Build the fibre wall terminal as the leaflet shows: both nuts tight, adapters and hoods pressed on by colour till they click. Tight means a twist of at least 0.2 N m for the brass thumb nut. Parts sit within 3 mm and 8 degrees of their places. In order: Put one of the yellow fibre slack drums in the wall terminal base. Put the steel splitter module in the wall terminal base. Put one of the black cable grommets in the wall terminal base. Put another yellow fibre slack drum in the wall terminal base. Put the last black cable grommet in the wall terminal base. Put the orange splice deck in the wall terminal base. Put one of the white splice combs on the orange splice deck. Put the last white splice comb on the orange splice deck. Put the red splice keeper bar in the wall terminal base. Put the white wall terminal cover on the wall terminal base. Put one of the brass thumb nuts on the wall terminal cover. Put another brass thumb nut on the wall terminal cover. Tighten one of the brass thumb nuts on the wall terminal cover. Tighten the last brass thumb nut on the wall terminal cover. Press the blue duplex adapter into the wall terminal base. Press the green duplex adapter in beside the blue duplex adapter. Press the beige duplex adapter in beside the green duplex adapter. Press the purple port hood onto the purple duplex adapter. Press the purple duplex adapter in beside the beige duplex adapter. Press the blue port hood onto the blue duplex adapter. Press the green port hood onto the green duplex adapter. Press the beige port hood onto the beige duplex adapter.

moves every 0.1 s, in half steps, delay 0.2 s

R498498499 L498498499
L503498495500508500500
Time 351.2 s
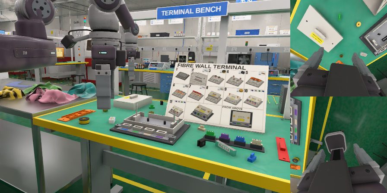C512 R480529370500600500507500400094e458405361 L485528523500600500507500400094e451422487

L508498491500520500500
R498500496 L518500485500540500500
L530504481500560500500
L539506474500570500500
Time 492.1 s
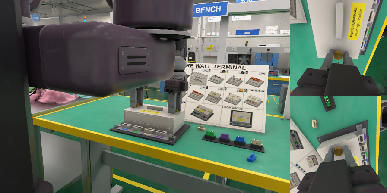C512 R534556445500600500449500414035e524438411 L495556466500600499449499414035e469441438

R499498497500394500500 L498498499500394500500
R499498497500392500500 L498498499500392500500
R499498497500392500500 L498498499500392500500
R498498499500392500500 L498498499500392500500
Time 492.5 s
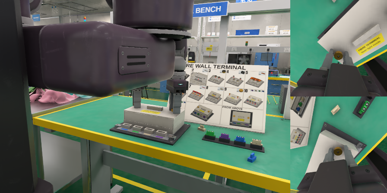C512 R534556445500600500538500408035e524438411 L495556467501600500538499408035e469440438

R498498499500394500500 L499498497500394500500
R498498499500394500500 L499498497500394500500
R498498499500392500500 L498498499500392500500
R499498497500392500500 L498498499500392500500
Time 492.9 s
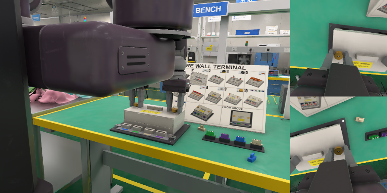C512 R534555445500600500594500465035e524438411 L495556467501600501594500465035e469440437

R499498497501392498500 L498498499500392500500
R500498500501392498500 L501498498500392500500
R498498499498392499500 L501500498500392500500
R499500497500392500500 L499500497500392500500
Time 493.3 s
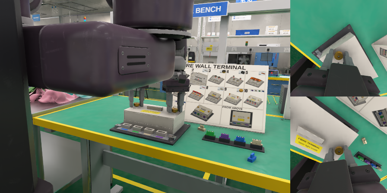C512 R534555445500600500589500546035e524438411 L495556467500600500589500545035e469441437

R501500498500394500500 L498498499500394500500
R500496500500392500500 L498496499502392501500
R498496499500394500500 L499498497502394501500
R500498500503392499500 L499498497500392500500
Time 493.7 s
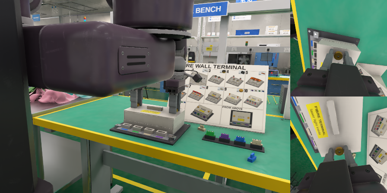C512 R534555445500600499527501596035e524438411 L495556467499600500527500596035e470441437

R500500500502392501500 L499498497500392500500
R499500497500400500500 L498498499503400499500
R499498497500440500500 L500500500503440499500
R499498497500480500500 L498498499500478500500
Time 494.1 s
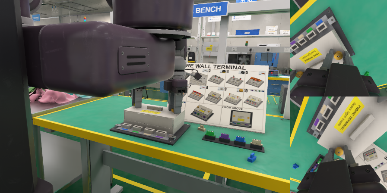C512 R534556445500600500450500586035e524438411 L495556467499600500450500587035e470441437

L499498497
R498498499501500498500
hold
R499498497500500500500 L498498499
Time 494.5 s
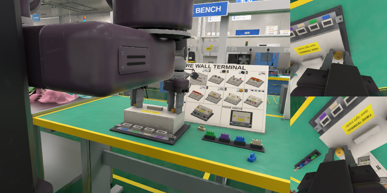C512 R534556445500600500442500581035e524438411 L495556467499600500442500581035e470441437

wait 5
L498498499
hold
hold
R498498499500500500488 L498498499500500500488
hold
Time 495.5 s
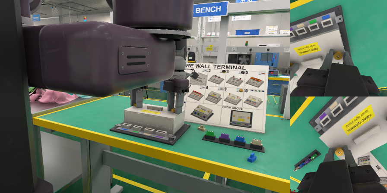C512 R534556445500600500442500581035e524438411 L495556467499600500442500581035e469441438

hold
hold
R500498496500508500500 L497500501500508500500
R502500497500546500500 L497500501500546500500
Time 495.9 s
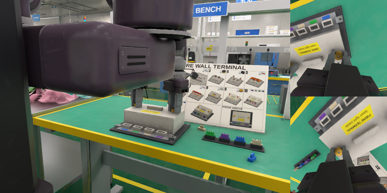C512 R533556446500600500442500581025e524438411 L495556467499600499442500581025e470441437

R501500498500586500500 L497500501501586498500
R501500498500604500500 L497500501503604499500
R501500498498610499500 L497500501502608501500
R499500497498610499500 L498500499499610502500
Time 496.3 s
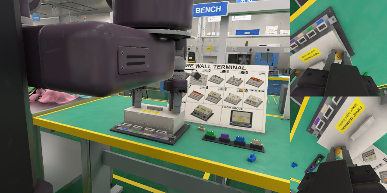C512 R533556446500600501481499598025e524438411 L495556467500600500482500598025e469441437

R499500497500610500500 L498500499500610500500
R500500496500610500500 L498500499500610500500
R499498495500610500500 L498498499500610500500
R499498495500608500500 L498500499500610500500
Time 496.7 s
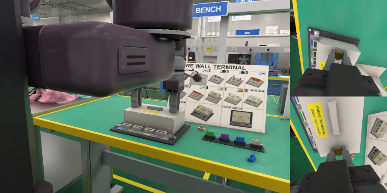C512 R534556446500600500551500586025e524438411 L495557467500600500551500586025e469441437

R499498495500608500500 L499500497500610500500
R499498495499608502500 L498500499500608500500
R497498493499608502500 L498500499501608498500
R497498493499608502500 L498498499501608498500
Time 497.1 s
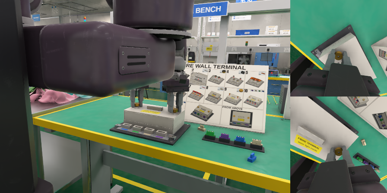C512 R534556446500600500600500509025e524438410 L495557467500600500600500509025e469441437

R497496493497608501500 L498498499502608501500
R497496493497606501500 L498498499502606501500
R497498493500608500497 L497500498500608500500
R496498495500608500500 L497500498500608500500
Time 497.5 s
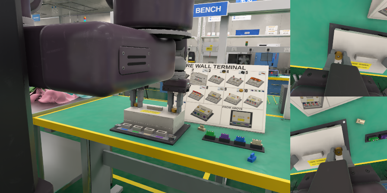C512 R534556446500600500581500442025e524438410 L495557467501600500581500442025e469441437

R496498495500608500500 L496500500500608500500
R496498495499610502500 L496500500500608500500
R496498495499608502500 L496500500502608501500
R498498496500608500500 L497500498502608501500
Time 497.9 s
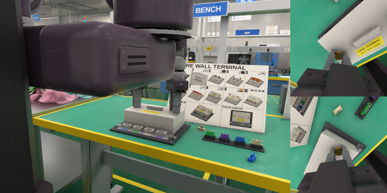C512 R534556446500600500502500400025e524439410 L495557467501600499502499400025e469441438

R498500496500606500500 L497500498500608500500
R498500496500606500500 L497500498500608500500
R497500498499608502500 L497500498500608500500
R497500498499610502500 L497500498500608500500
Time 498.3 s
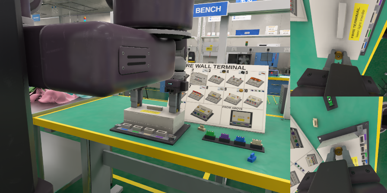C512 R534556446500600501428500430025e524439410 L495557467500600499428499431025e469441438

R497500498500602500500 L497500498500600500500
R497500498500562500500 L497502498500562500500
hold
L497500498500502500500
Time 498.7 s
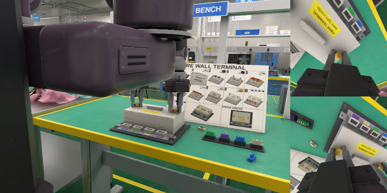C512 R534556446500600501400500494025e524439410 L495557467499600499400499494025e469441438

L497500498500500500500
hold
R497500498500492500510 L497500498500492500510
R497500498500454500500 L497502498500452500500
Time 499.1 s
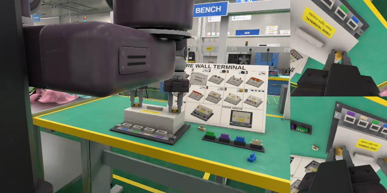C512 R534556446500600501400500503025e524439410 L495557467499600499400499503025e469441438

R497498498500412500500 L497502498500412500500
R498498499500394500500 L497500501500394500500
R500498500500392500500 L499500502500392500500
R500498500500392500500 L499500502500392500500
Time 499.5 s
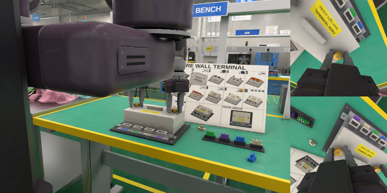C512 R533556445500600500409500459035e524439410 L495557466500600499408500460035e469441438

R499498497500392500500 L497500501500390500500
R499498497500394500500 L498500499500392500500
R499498497500394500500 L499500497500392500500
R499498497500392500500 L501500498500392500500
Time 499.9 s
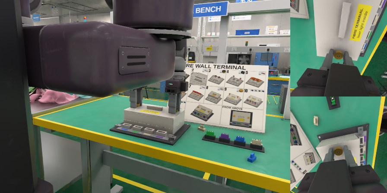C512 R533556445500600500468500405035e524439410 L495557467501600500468500405035e469441438

R499498497500392500500 L501500498500392500500
R499498497500392500500 L503500499500392500500
R499498497500392500500 L503500499498392499500
R499498497500392500500 L503500499501392498500
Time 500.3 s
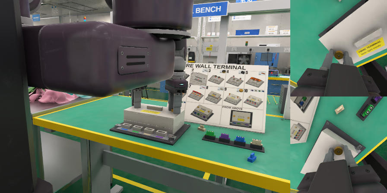C512 R533556445500600500548500412035e524439410 L495557467500600500548500412035e469441437

R501498498500392500500 L499502497500392500500
R501498498500392500500 L498500496500392500500
R498498499500392500500 L496500495500392500500
R498498499500392500500 L499500497501392498500
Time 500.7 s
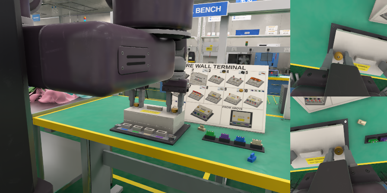C512 R534556445500600500597500476035e524439410 L495557467500600501597500475035e469441437

R500498500500394500500 L500500500501392498500
R500500500501394498500 L500500500500392500500
R500500500501392498500 L499500497500390500500
R499498497500392500500 L499500497500392500500
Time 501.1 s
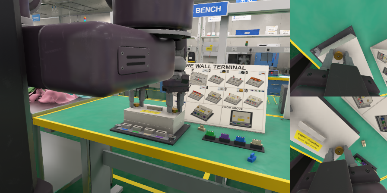C512 R534556445500600500589501546035e524439410 L495557467500600501589500545035e469441437

R499496497500392500500 L499500497500392500500
R500498500500392500500 L499500497502392501500
R500500500500390500500 L498500499502390501500
R498500499501392498500 L498500499501392498500
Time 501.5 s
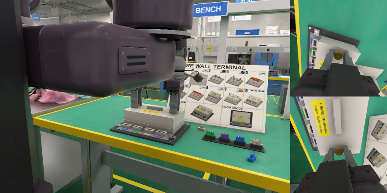C512 R534556445500600500516500599035e524439410 L495557467499600500516500599035e469441437

R498498499501400498500 L498500499501400498500
R500498500500440500500 L498500499500438500500
R500498500500480500500
hold
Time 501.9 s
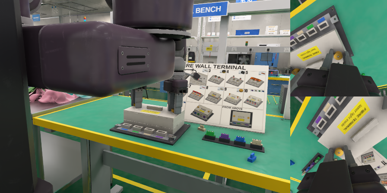C512 R533556446501600500444500583035e524439410 L495557467500600500444500583035e469441437

R499498497
R499498497500500500488 L498500499500500500488
hold
hold
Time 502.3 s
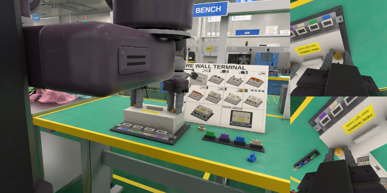C512 R534556446501600500441500581033e524439410 L495557467499600500441500581035e469441437

hold
R499498497500508500497 L498500499502508501500
R499498497500546500500 L498500499502546501497
R499498497500588500500 L498500499500588500500
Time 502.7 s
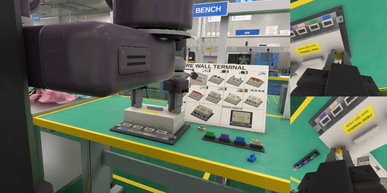C512 R534556446500600500441500581025e524439410 L495557466499600499441500581025e469441437

R499498497500604500500 L498500499500606500500
R499498497500608500500 L497502498500610500500
R499498497500610500500 L497502498500610500500
R500498496500608500500 L497502498500608500500
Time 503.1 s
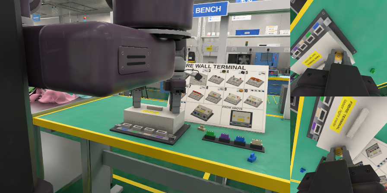C512 R534556446500600500502500600025e524439410 L495557467499600500501500600025e469441437

R500498496500608500500 L497502498500610500500
R498498496500606500500 L497502498502610501500
R498498496500608500500 L497502498502610501500
R497500498499602502500 L496502500499604502500
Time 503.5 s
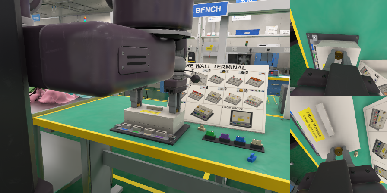C512 R534556446500600500575500566025e524439409 L495557467500600501574499567025e469441437

R497500498499578502500 L496502500499580502500
R498498496500552500500 L497502501500554500500
R498498496498538499500 L497502501500540500500
R498498496497534501500 L497502501500536500500
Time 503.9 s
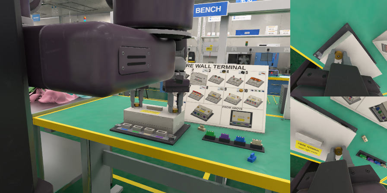C512 R534556446500600500600500505025e524439409 L495557467500600501600500506025e469441437

R498498496500534500500 L497502501502536501500
R498498496500540500500 L497502501502542501500
R498498496500566500500 L497500501501568498500
R498498496500588500500 L497500501501590498500
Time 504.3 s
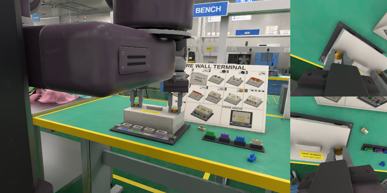C512 R534556446500600500598500482025e524439409 L495557467500600500598500482025e469441437

R498498496499574502500 L497500501500576500500
R498498496499550502500 L497500501502552501500
R499498497500538500500 L497500501502540501500
R499498497500536500500 L497500501500536500500
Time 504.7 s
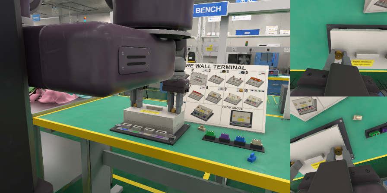C512 R534556446500600500572500431025e524439409 L495557467501600500573499431025e469441437

R498498499500534500500 L497500501500536500500
R498500499500540500500 L497502501502542501500
R499500497500566500500 L497500501502568501500
R499500497500592500500 L497500501500594500500
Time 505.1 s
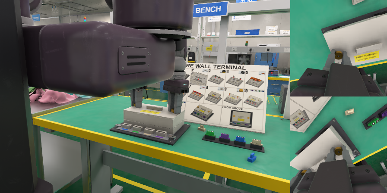C512 R534556446500600500550500413025e524440409 L495557467501600500550499414025e469441437

R499500497500606500500 L497500501500606500500
R499500497500608500500 L497502501501610498500
R500500496500608500500 L498502499501610498500
R500500496500608500500 L498502499502610501500
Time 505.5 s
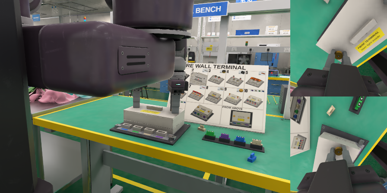C512 R533556446500600500482500402025e524440409 L495557467501600499483499401025e469441438

R499500495500608500500 L498502499502610501500
R499500495500608500500 L499504497500610500500
R499500495500606500500 L499504497500608500500
R499500495499600502500 L499504497500602500500
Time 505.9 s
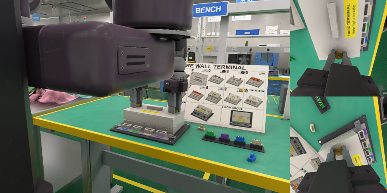C512 R534556446500600501416500446025e524439409 L495557467500600499416500446025e469442438

R499500495499564502500 L499502497500564500500
L499502497500522500500
R499500495498502499500
L498502496500502500500
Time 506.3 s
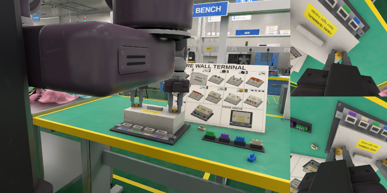C512 R534556446500600501400500502025e524440409 L495557467500600499400500501025e469442437

hold
hold
L499498497
hold
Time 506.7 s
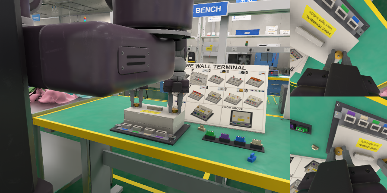C512 R534556446500600501400500503025e524440409 L495557467500600499400500502025e469442437

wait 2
R499500495500454500510 L498500496500454500510
R499498495500408500500 L498502496500408500500
R499498497500390500500 L499502495500392500500
R500500500500390500500 L499504497500392500500
R500500500500390500500 L499502497500392500500
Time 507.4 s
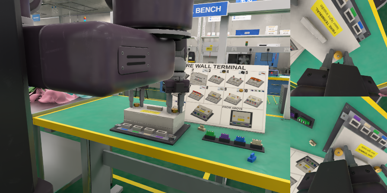C512 R534556445500600501408500460035e524439409 L495557466500600499409500459035e469441437

R500500500500392500500 L499502495499392502500
R501498498500394500500 L500502496500392500500
R499498497500392500500 L499500497498392499500
R499498497500392500500 L498500499498392499500
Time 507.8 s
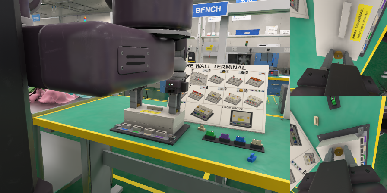C512 R534556446500600500468500405035e524440409 L495557466500600500468500405035e469441437

R500498500500392500500 L498500499500392500500
R500498500500392500500 L498500499500392500500
R497498498500392500500 L499500497500392500500
R498498496500394500500 L498500496500392500500
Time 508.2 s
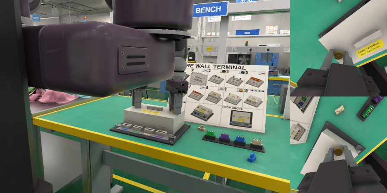C512 R534556446499600500549500413035e524440409 L495557466501600500548500412035e469441437

R499498497500392500500 L498502496500392500500
R498498499500392500500 L499502497501392498500
R498500499500392500500 L502502501501392498500
R500500500500392500500 L498502499500392500500
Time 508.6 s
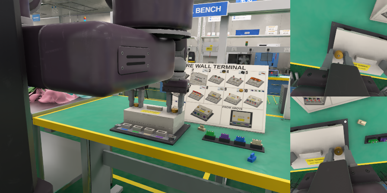C512 R534556445500600500597500476035e524440409 L495557466500600500597500476035e469441437

R501498498500392500500 L498502496500392500500
R499496497501392498500 L499502495500392500500
R499498497501392498500 L499502497500390500500
R499500502500394500500 L499502497500392500500
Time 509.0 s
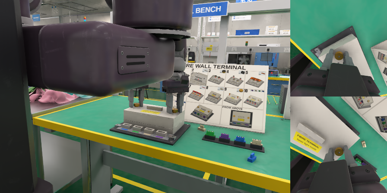C512 R534556445500600499583500555035e523440409 L495557466500600501584500555035e469441437

R501500503500392500500 L500502500502392501500
R500500500500392500500 L497502501500392500500
R498498499500392500500 L497502501501392498500
R498498499500392500500 L498502499502390501500
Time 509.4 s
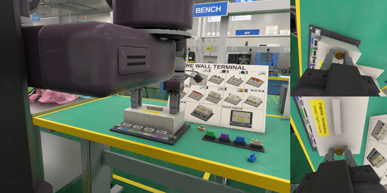C512 R534556446500600500516500599035e524440409 L495557466499600500517500599035e469441437

R499498497500400500500 L499502497499398502500
R499498497500438500500 L499502497500438500500
R498498499500480500500 L498502499502478501500
R498498499
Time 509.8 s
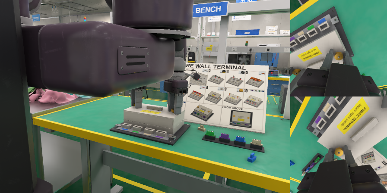C512 R534556445500600500444500583035e524440409 L495557466499600499444500583034e469441437

hold
R498498499500500500488 L498502499500502500487
hold
L500498496500500500504
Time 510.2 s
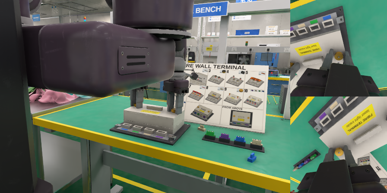C512 R534556445500600500441500581034e524440409 L495557466499600500440500580033e469441437

hold
hold
hold
hold
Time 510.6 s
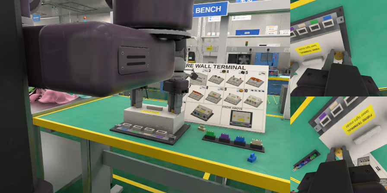C512 R533556446500600500441500581025e523440409 L495557466500600500440500580029e469441437

R499496497500500500508 L501496503500500500504
R501494498 L501492505
hold
hold
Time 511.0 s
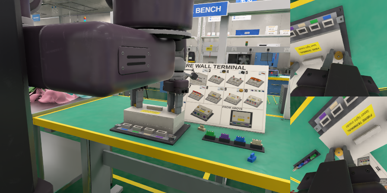C512 R534556446500600500441500581033e524440409 L495556467500600500440500580033e469441437

hold
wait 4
R497498498
hold
hold
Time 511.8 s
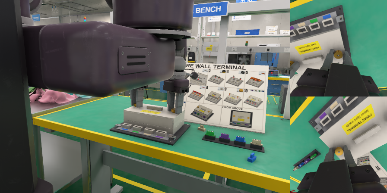C512 R534556446500600500441500581033e523440409 L495556467500600500440500580033e469441437

hold
R498498499500500500490 L498498499500500500490
hold
R498500499
R497500501
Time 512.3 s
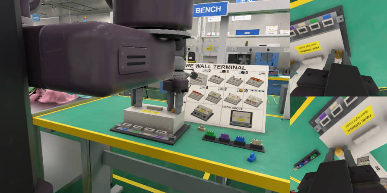C512 R533556446500600499441501581025e523440409 L495556467500600500440500580025e469441437

R497500501500524500500 L498498499500526500500
R497498501500568500500 L498498499500570500500
R500498500500600500500 L498498499500598500500
R500498500501608498500 L498498499500606500500
